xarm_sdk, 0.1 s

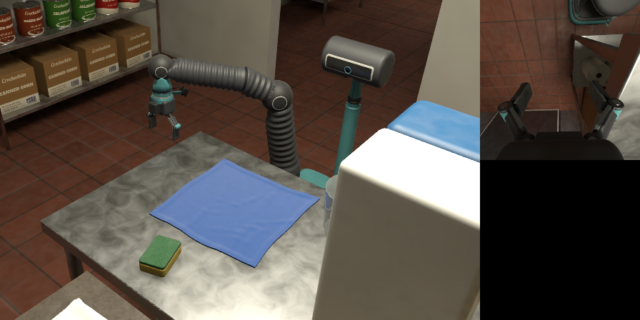R 374 -293 885, 0 0 -100, 0 100 0, 96. Camera 1377 789 1769, -66 -50 -56, -63 78 4
arm.set_servo_cartesian([374.4, -292.6, 885.4, -180.0, 0.0, 180.0])
arm.set_gripper_position(850)

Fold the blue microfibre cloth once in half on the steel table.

arm.set_servo_cartesian([374.4, -292.6, 899.3, -180.0, 0.0, 180.0])
